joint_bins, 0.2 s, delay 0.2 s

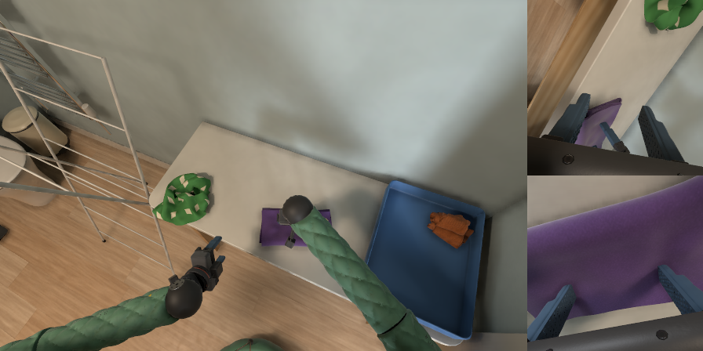R joints 34 19 -65 94 31 -84 41, 677 60 25, 17 6 -98, -35 94 0, 100. L joints -19 38 -31 134 -23 -69 -14, 472 235 110, 74 12 -66, 59 34 73, 60. Torso joints 932. Base. Camera 368 -44 953, 41 27 -87, 43 -90 -8

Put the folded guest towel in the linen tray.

122 129 132 133 122 123 146 233 125 128 126 125 116 137 131 138 128 128 128 128
